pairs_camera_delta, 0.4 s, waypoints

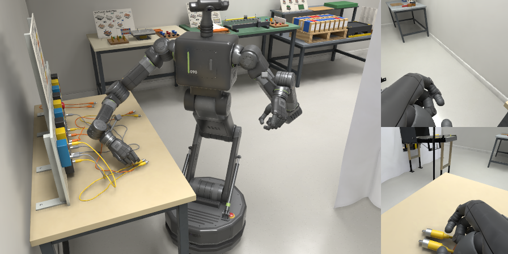R -244 147 1510, 51 59 63, 58 30 -76, 12, tips 17 28 106, 17 66 108, 6 43 74, -10 40 66, -22 39 59. L 288 1 1327, -54 78 31, -17 -47 87, 12, tips 17 -28 106, 18 -67 108, 6 -43 74, -10 -40 66, -21 -39 60. Base. Camera 880, -2 -88 -48

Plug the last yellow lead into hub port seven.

R: position x=+10 y=+9 z=+14 rotation rx=-5.9 ry=+0.8 rz=-4.6 thumb thumb_x=+0 thumb_y=+0 thumb_z=+0 index index_x=+0 index_y=+0 index_z=+0 middle middle_x=+0 middle_y=+0 middle_z=+0 ring ring_x=+0 ring_y=+0 ring_z=-1 little little_x=+1 little_y=+0 little_z=-1 | L: position x=+0 y=+0 z=+0 grip=+1 thumb thumb_x=+0 thumb_y=+0 thumb_z=+0 index index_x=+0 index_y=+0 index_z=+0 middle middle_x=+0 middle_y=+0 middle_z=+0 ring ring_x=+0 ring_y=+0 ring_z=+0 little little_x=+0 little_y=+0 little_z=+0 | base forward=+0 left=+0 turn_left=+0.0
